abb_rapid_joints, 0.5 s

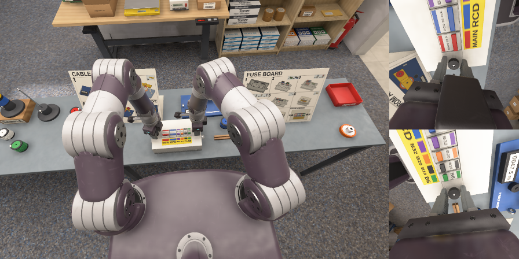R joints -21 51 32 81 -2 15 113, 429 -50 87, 1 -1 -100, 100 -1 1, 32. L joints -5 49 33 87 1 10 -105, 427 157 88, 1 0 -100, -95 33 -1, 34. Torso joints 857. Base. Camera 7 -5 913, 46 -4 -89, -8 -100 0
T_ROB_R: MoveAbsJ [-21.0,51.2,32.3,80.9,-1.8,15.3,113.5], vmax, fine, tool0;
T_ROB_R: g_MoveTo 31.5;
T_ROB_L: MoveAbsJ [-4.9,48.9,33.2,87.3,0.6,10.2,-104.8], vmax, fine, tool0;
T_ROB_L: g_MoveTo 34.5;
Set_torso [856.5];
Set_base [0.0,0.0,0.0];

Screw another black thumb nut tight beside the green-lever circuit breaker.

T_ROB_R: MoveAbsJ [-20.4,48.6,32.6,83.0,0.1,15.3,111.4], vmax, fine, tool0;
T_ROB_R: g_MoveTo 46.4;
T_ROB_L: MoveAbsJ [-4.5,46.7,32.9,88.7,0.7,11.7,-105.3], vmax, fine, tool0;
T_ROB_L: g_MoveTo 45.5;
Set_base [-0.1,0.1,0.0];
